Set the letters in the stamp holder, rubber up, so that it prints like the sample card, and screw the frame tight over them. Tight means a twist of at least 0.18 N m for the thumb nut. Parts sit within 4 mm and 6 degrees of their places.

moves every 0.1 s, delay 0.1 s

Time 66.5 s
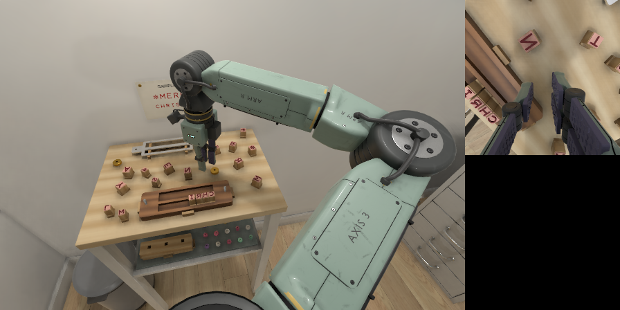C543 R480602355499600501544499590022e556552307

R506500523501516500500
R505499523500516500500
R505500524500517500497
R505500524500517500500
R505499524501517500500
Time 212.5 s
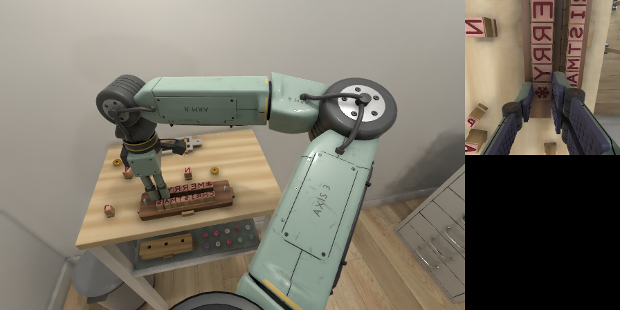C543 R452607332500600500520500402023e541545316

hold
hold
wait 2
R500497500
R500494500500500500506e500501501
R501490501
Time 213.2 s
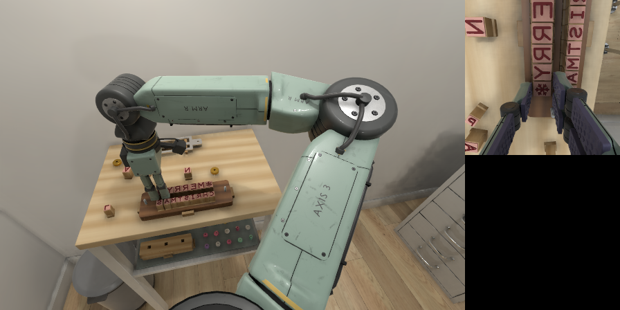C543 R452605332500600500520500402025e541545316

R501488502500500500519
R502488503
R503489504500500500522
R505490505
R505490505501500500522
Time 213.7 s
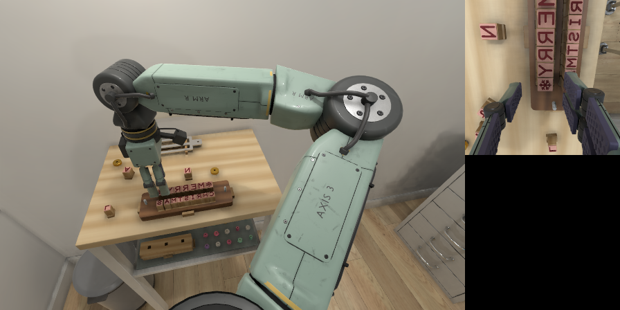C543 R454599334500600500520500402061e542544315

R505489505
R505490505501500500513
R504492504
R502494503
R501497502
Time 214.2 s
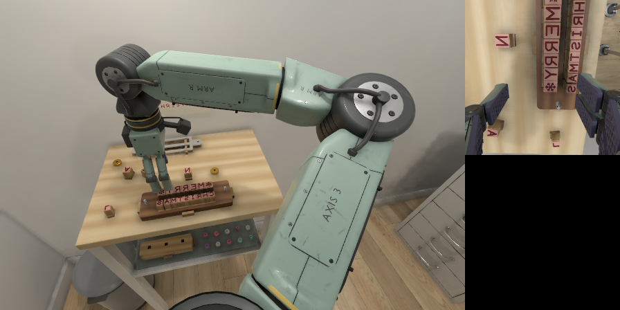C543 R456595336500600502520502402079e543542313

R500499501
hold
hold
R498502507
R496505515
R494507522501500500500
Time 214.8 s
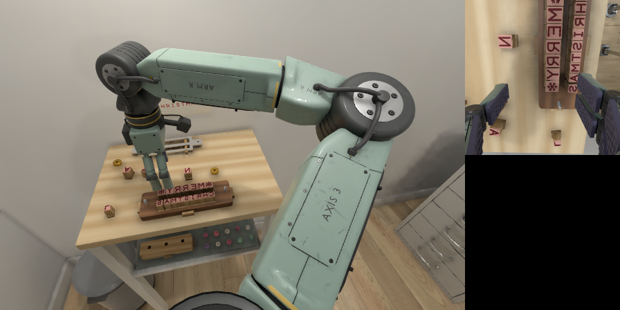C543 R455595339500600502520502402079e541542314

R492508529
R491508532502500501500e488510512
R491510533502500501500
R492510531502500500500
R493510531502500500500
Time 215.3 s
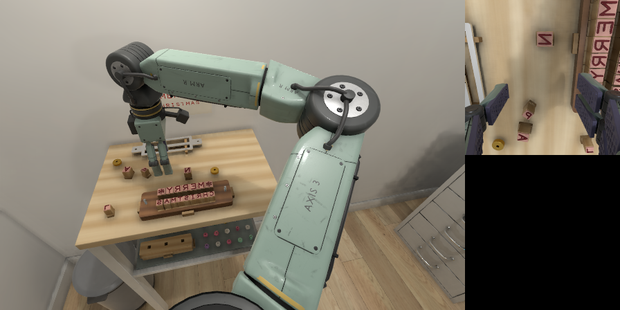C543 R450600356499600504520504402079e534546320

R492509533503500501500
R492509534
R492508534502500500500
R491508533502500500500
R491509531
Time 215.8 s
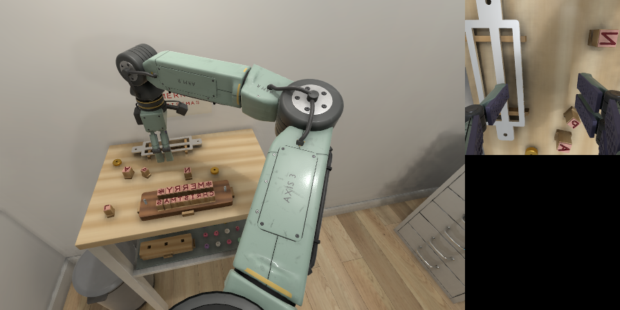C543 R447604372499600506520506402079e525550326

R492510528502500501500
R495509520
R497509513502500500500
R498507508
R498505504
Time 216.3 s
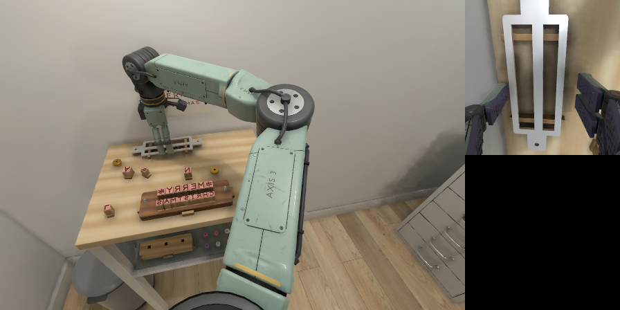C543 R443610384499600508520508402079e520554329

R499503502
hold
hold
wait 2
R500501500
R500503501
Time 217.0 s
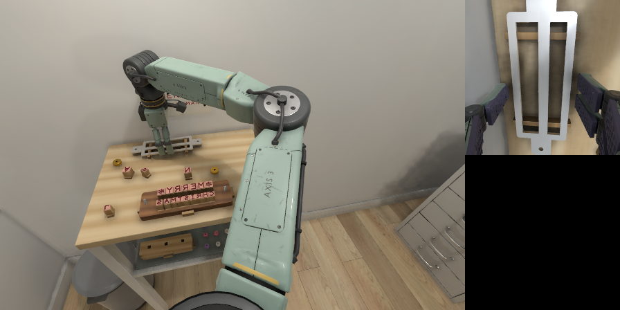C543 R443610384498600509520509402079e519554329

R500504501
R500505500
R500505500
R501505500
R500505500
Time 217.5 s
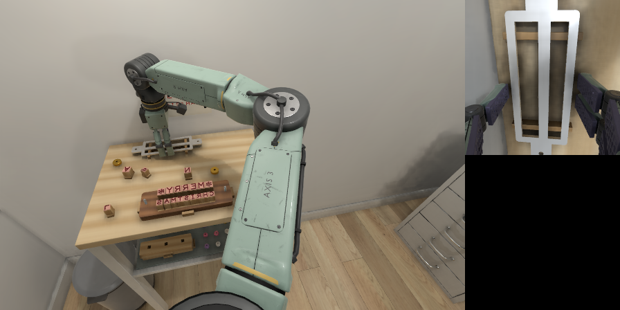C543 R443613385498600509520509402079e520555330

R500505500
R499503500
R499502500
hold
R500500500
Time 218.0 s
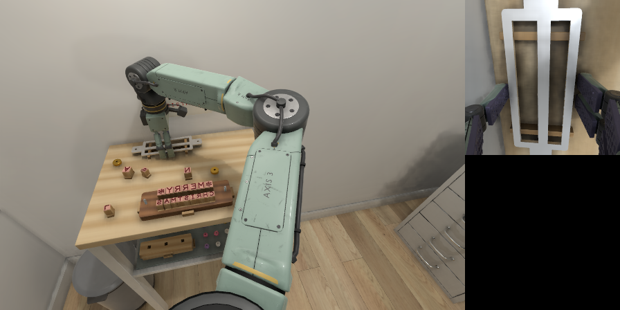C543 R443615385498600509520509402079e520556330

hold
hold
R500500500500500500489
hold
hold
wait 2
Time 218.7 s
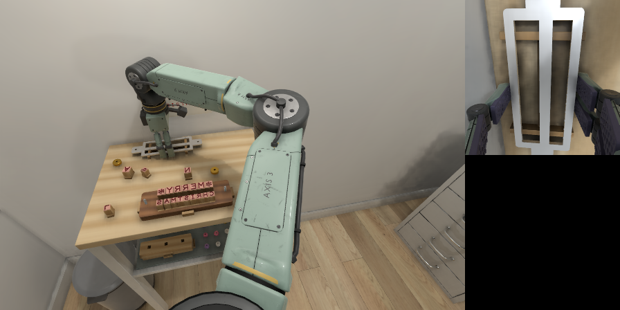C543 R443614385498600509520509402072e520556330

hold
R500500500500500500494
hold
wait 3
R500497499
R501494499
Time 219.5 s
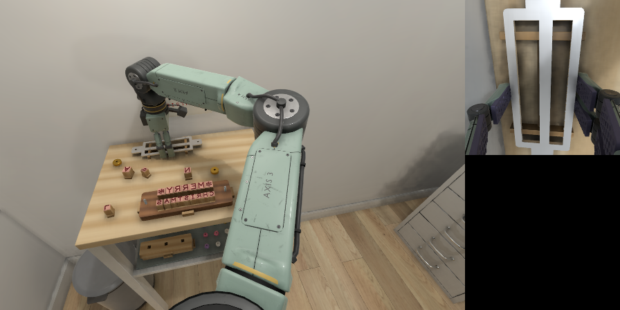C543 R443614385498600509520509402071e520556330

R501490498
R501488497
R502486493
R503485489
R503486485e509495496
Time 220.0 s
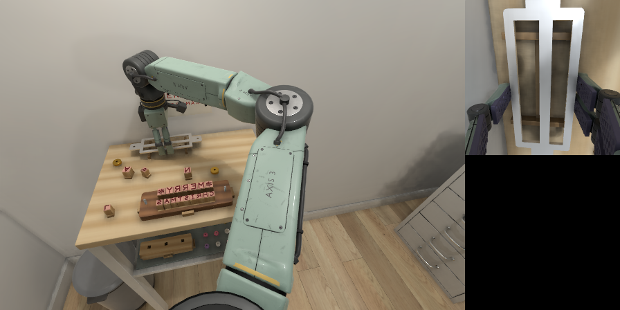C543 R444608382498600509520509402071e521552328

R504487482e511496495
R508491479e515494492
R512495475499500500500
R514498473
R514500473
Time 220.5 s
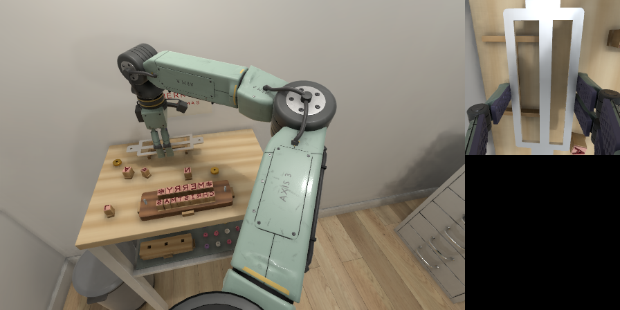C543 R448604371498600509520509402071e530549324

R514501472
R514500472
R515499472
R515499473
R515500472
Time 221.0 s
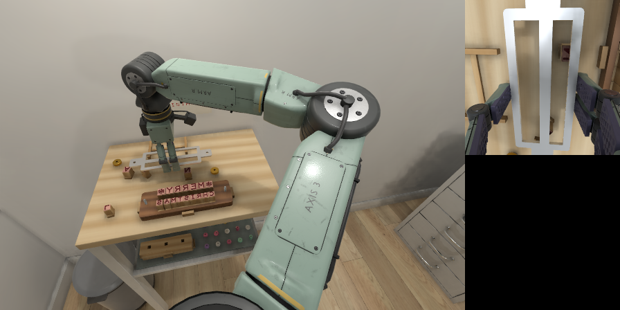C543 R456604356498600509520509402071e542547316

R514500472
R514500472e518501486
R514500472
R515501472
R515501474
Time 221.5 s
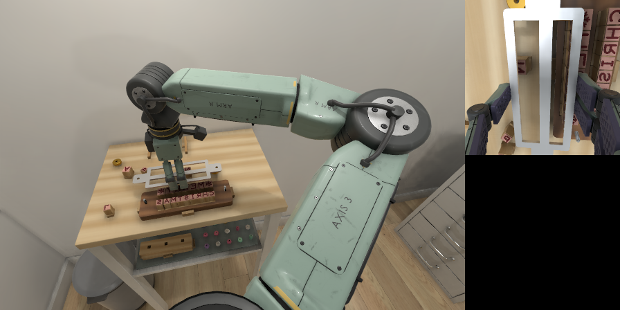C543 R464604339498600509520509402071e552546308

R512501479
R508502484
R504504491
R501505496
R500505499
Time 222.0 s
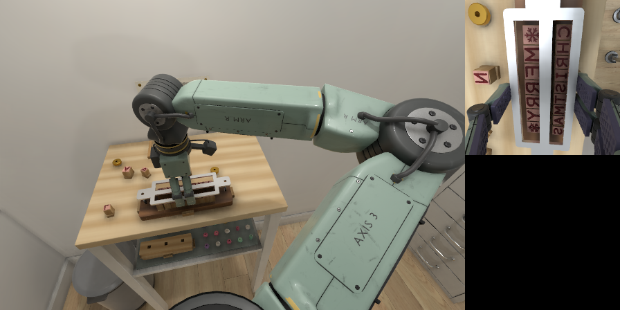C543 R468605332498600508520509402071e556546303

R500503500
R500501500
hold
R500500500
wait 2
R500501500
R499501499
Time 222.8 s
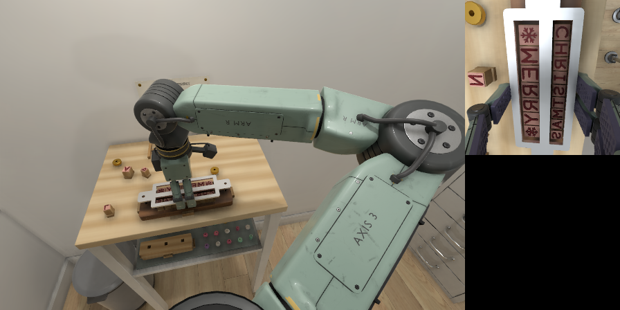C543 R468606332498600508520509402071e557547303

R499501499
R499501500
hold
hold
hold
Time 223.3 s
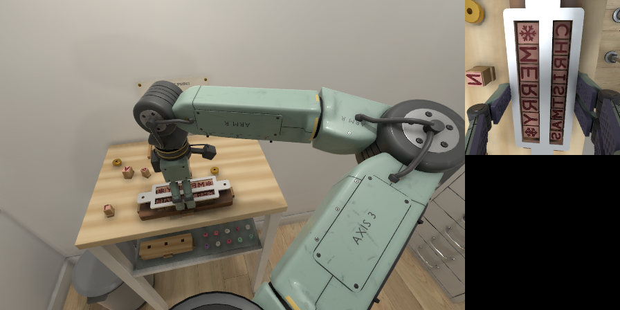C543 R468607331498600508520509402071e556547304

hold
R500501500
hold
R500501500
R500502500
hold
R500502500
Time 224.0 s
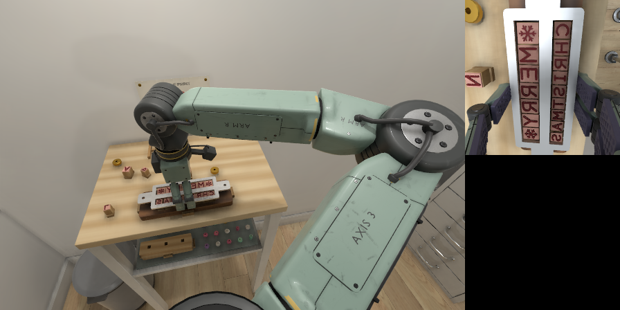C543 R468608332498600508520508402071e556547304

R500502500
R501502500
hold
R500502500
hold
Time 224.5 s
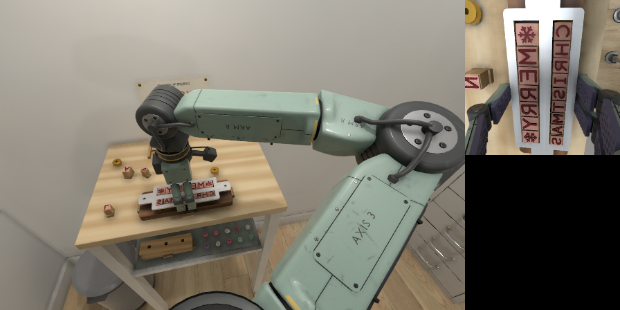C543 R468609332498600508520508402071e556548304

R500502499
R500502499
R500503500
hold
R500502500
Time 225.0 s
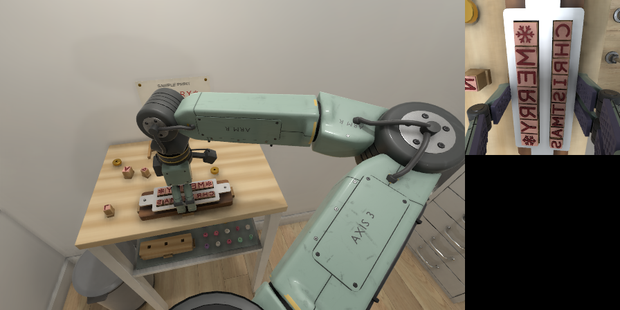C543 R468610331498600508520508402071e557548304

hold
R500501500
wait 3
R500501500500500500514
R500501500500500500509
hold
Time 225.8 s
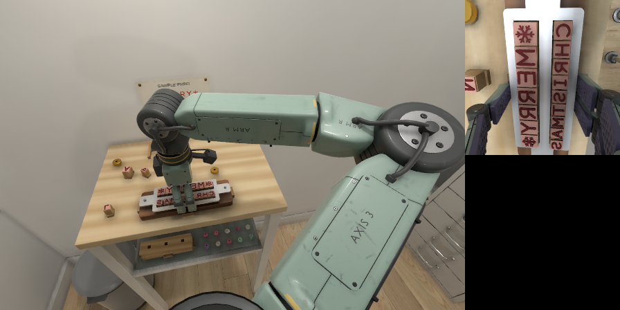C543 R468611331498600508520508402077e556548304

hold
hold
hold
R499496501
R500492501
R501488501e500499500
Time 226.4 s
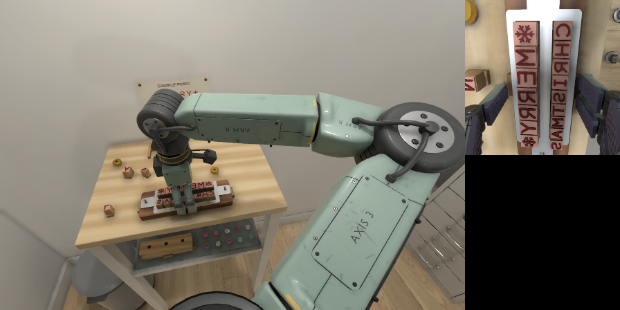C543 R468609332498600508520508402080e556547304

R502485502498500500503
R504487506495498499500
R506491510493494498495
R506496511495489499500
R506499510498485499488
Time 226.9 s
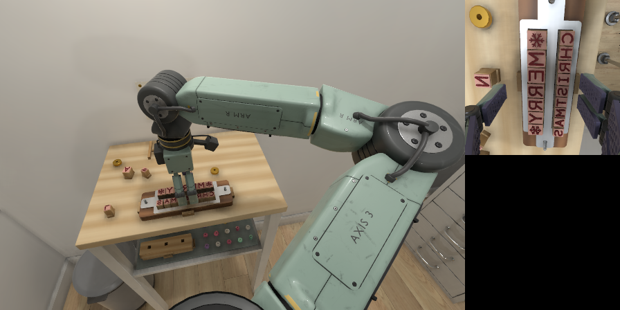C543 R470604335499600501526501403082e556549306

R507500510500483499500
R506500509500483500495
R506500509500483500500
R506500509500483500496
R505500509501482500500
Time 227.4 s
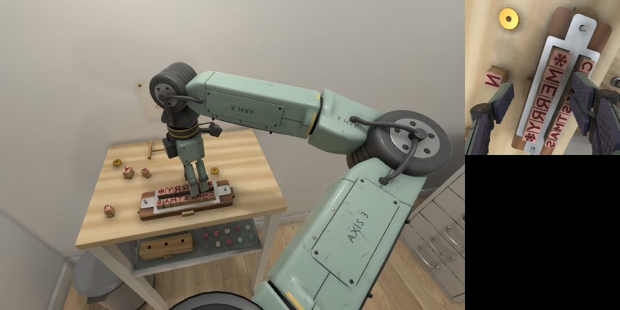C543 R473604340500600500555500416067e557554307

R505500509501482500495
R505500509500482500500
R505501510500483500495e500511504
R506500510500483500500e500511504
R506500510500482500496e500507502
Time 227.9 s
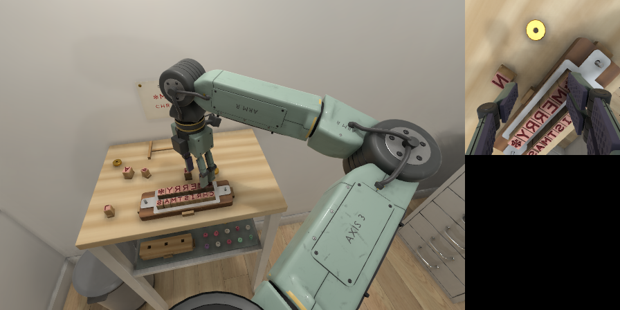C543 R476604345500600500579500439056e557559308

R506500510501483500500e500498499
R506500509501483500496e500491496
R506499509500482500500e500494497
R506500509500482500495
R506500509500483500500
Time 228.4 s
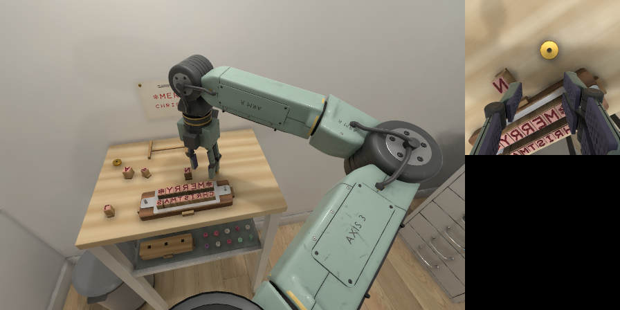C543 R479603350500600499595500468047e558558308

R506500510500483500495
R506500510500482500500e500498500
R506501509501482500496e500490497
R506500508501483500500e501494497
R506501508500483500497
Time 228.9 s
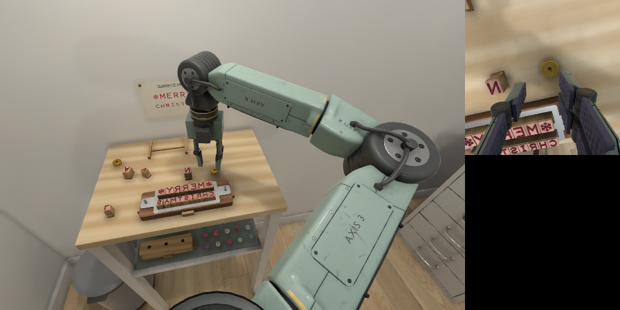C543 R482604355500600500600500501037e558558307

R505503508500486500500
R503506506500489500500
R502509503
R500512501
R500511500
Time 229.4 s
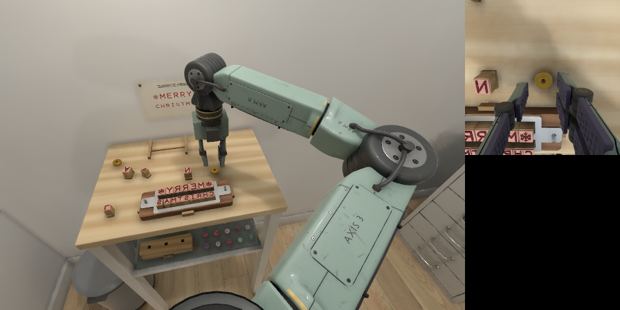C543 R484607358500600499598501520034e558561308

R500507500
R500504500
hold
hold
hold
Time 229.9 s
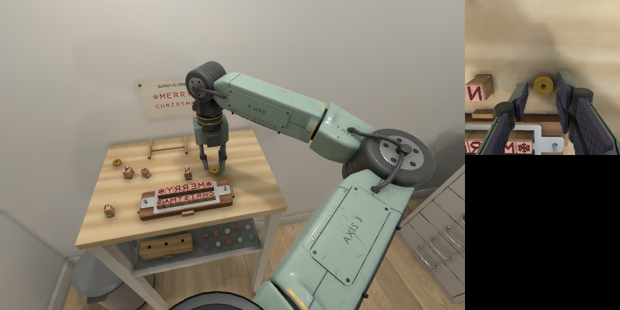C543 R484610358500600500598500520034e558562308

hold
R501502499
R501504499
R500505499
R499505499
R500505499
R500505499
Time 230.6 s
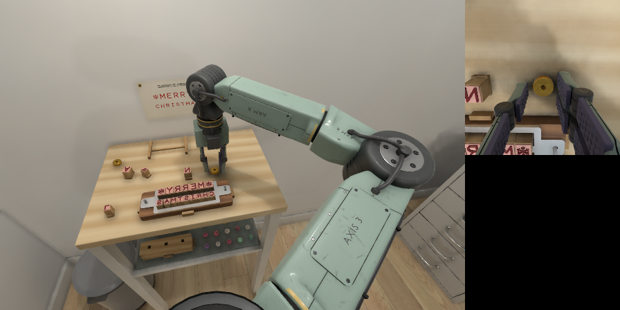C543 R484612358500600499598500520034e559563308

R500505499
R500505500
R500504500
R500503500
hold
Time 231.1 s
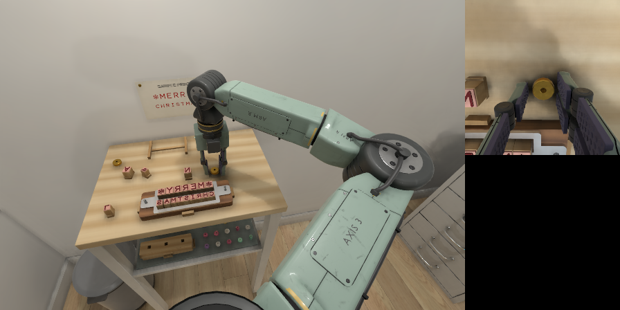C543 R484614357500600500598500520034e559564308

hold
hold
R500500500500499500488
hold
hold
hold
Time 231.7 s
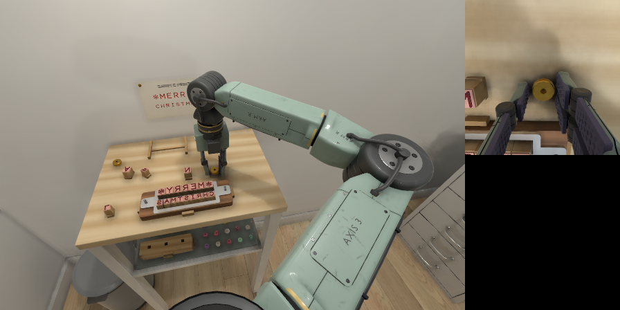C543 R484615357500600500598500521025e559564308

hold
hold
R500500500500500500496
hold
hold
hold
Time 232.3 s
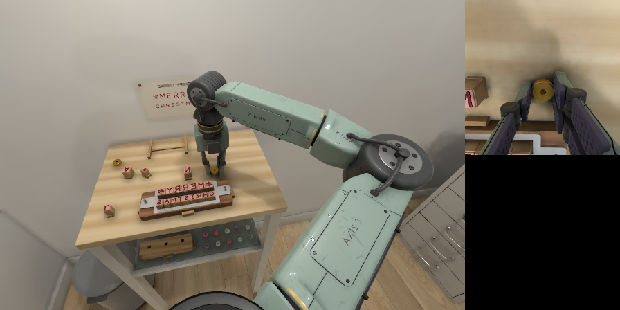C543 R484615357500600500598500521024e559564308

hold
R500497500
R500493500
R500489500
R500487499
R501486496
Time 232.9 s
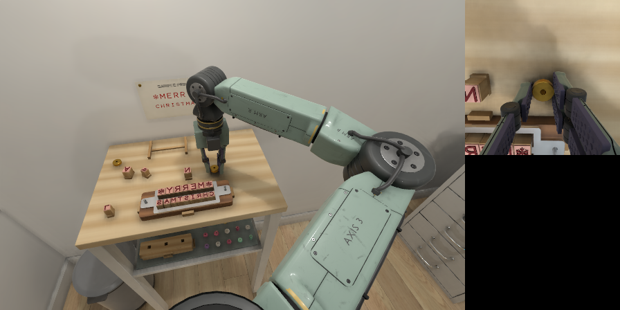C543 R484610357500600500598500521024e559562307

R503486491
R505486488
R507486486
R508491484
R508496481
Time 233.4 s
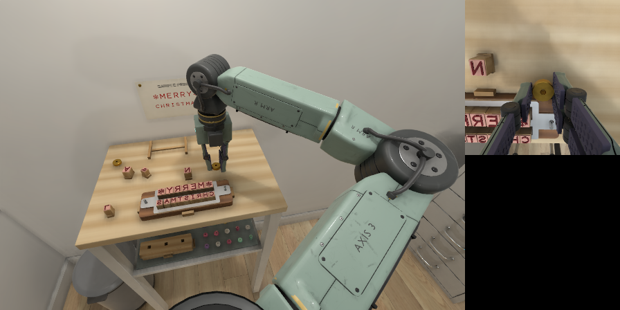C543 R487604351500600500598500521024e562558302

R508499480
R509499479
R508499480
R507499481
R506500486
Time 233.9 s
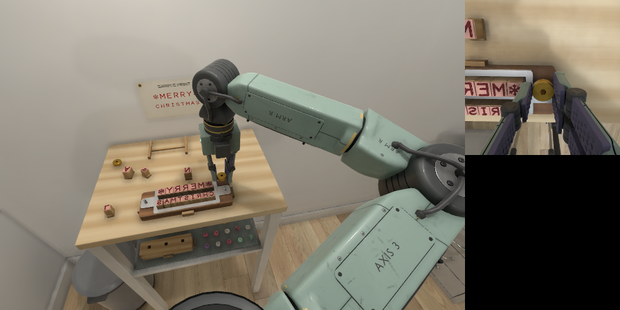C543 R492603339500600500598500521024e568559295

R504502491
R502504495
R501503497
hold
R501500499
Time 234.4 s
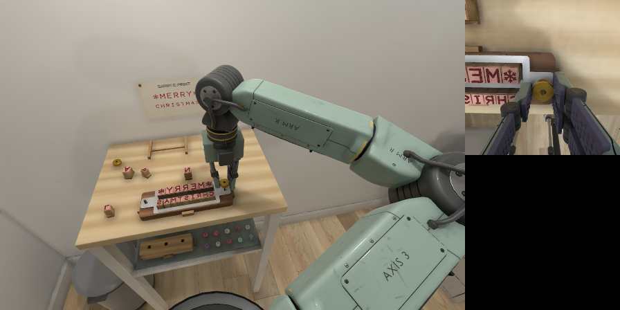C543 R493604337500600500598500521024e570559292

hold
R500500500
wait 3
R500501500
R501502500
R501503500
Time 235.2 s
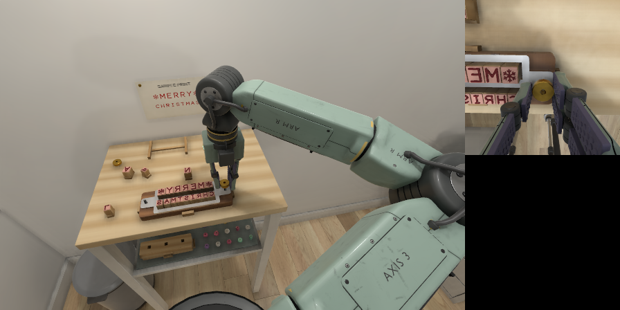C543 R493605337500600499598500521024e570560292

R501503500
hold
hold
R500500500
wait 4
R500501501
hold
R499501500
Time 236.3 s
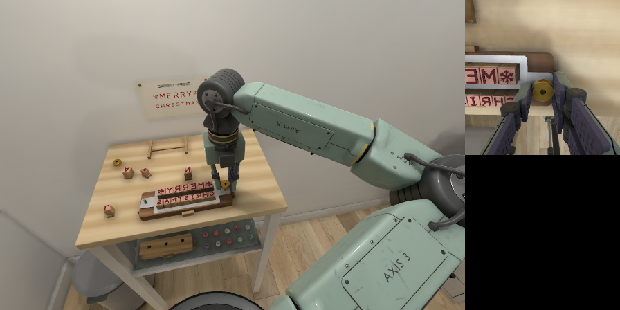C543 R493606337500600499598501521024e570560292

R500500500
hold
hold
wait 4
R499501500
hold
